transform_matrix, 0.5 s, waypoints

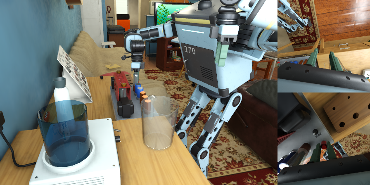R 397 -167 96, 0 0 -100, -57 -82 0, 21. L 331 361 333, 0 0 -100, 57 82 0, 38. Base. Camera 869 820 496, -41 -82 -40, -90 44 1
right matrix: 0.822 -0.569 0.002 0.397 -0.569 -0.822 0.000 -0.167 0.002 -0.001 -1.000 0.096; gripper: 0.021
left matrix: -0.820 0.573 -0.001 0.331 0.573 0.820 0.004 0.361 0.003 0.002 -1.000 0.333; gripper: 0.038
base: 0.000 0.000 0.000

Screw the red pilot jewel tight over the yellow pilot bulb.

right matrix: 0.074 -0.997 0.001 0.396 -0.997 -0.074 -0.005 -0.165 0.005 0.000 -1.000 0.097; gripper: 0.015
left matrix: -0.821 0.570 -0.002 0.331 0.570 0.821 0.006 0.362 0.005 0.003 -1.000 0.333
